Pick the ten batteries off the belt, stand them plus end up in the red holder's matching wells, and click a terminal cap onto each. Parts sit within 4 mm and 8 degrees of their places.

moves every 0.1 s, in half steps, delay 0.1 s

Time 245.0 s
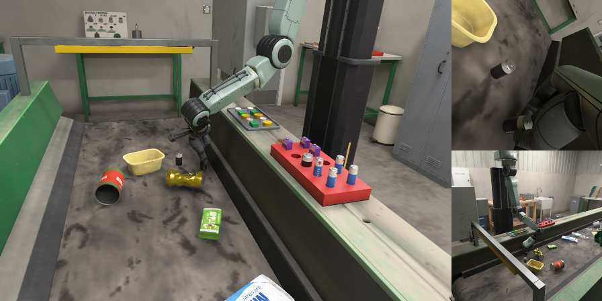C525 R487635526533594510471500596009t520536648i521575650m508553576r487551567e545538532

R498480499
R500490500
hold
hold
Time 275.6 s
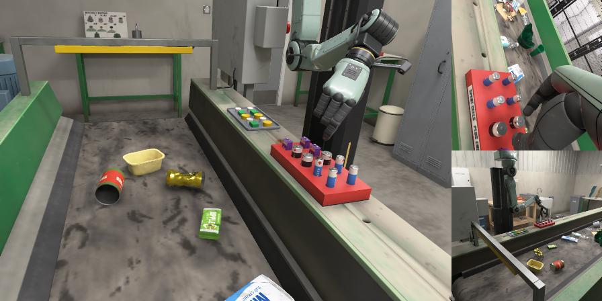C525 R567569435480597515448503414018t520530648i520582650m507552590r487548580e568540533

hold
R498500499
hold
R496500500 B499500500
R494500499 B497500500
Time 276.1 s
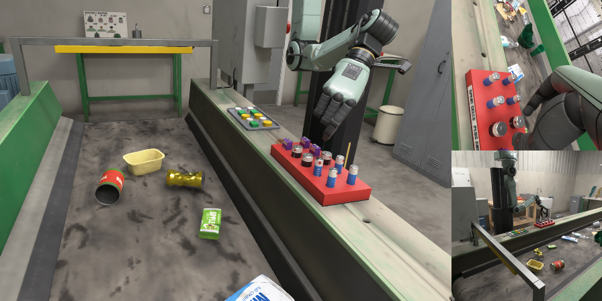C525 R567569435480597516448503414018t520530648i520582650m507552590r487548580e569540533

R494498499 B496500500
R494498499 B496500500
R492500498 B496500500
R489500496 B495500500
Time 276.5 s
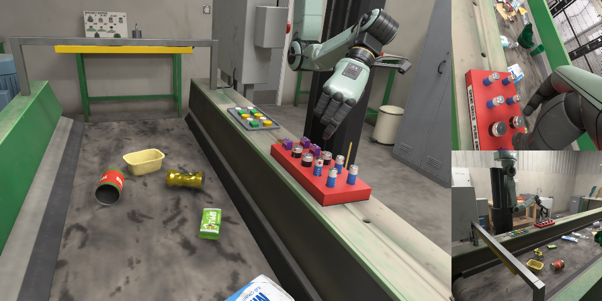C525 R567569435480597516448503414018t520530648i520582650m507552590r487548580e570540533

R487500495 B493500499
R486500497 B493500499
R486500497 B492500500
R484500496 B491500500
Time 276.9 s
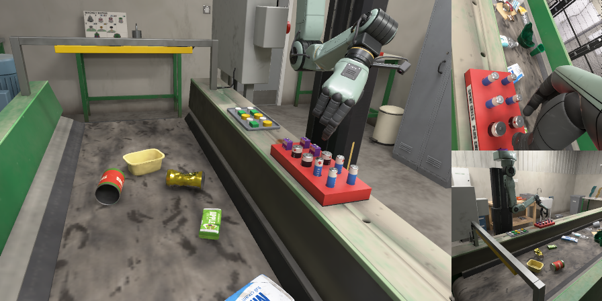C525 R567569435480597516448503414018t520530648i520582650m507552590r487548580e573540534

R482500495 B491500500
R482500495 B491500500
R481500494 B490500500
R479498493 B489500499
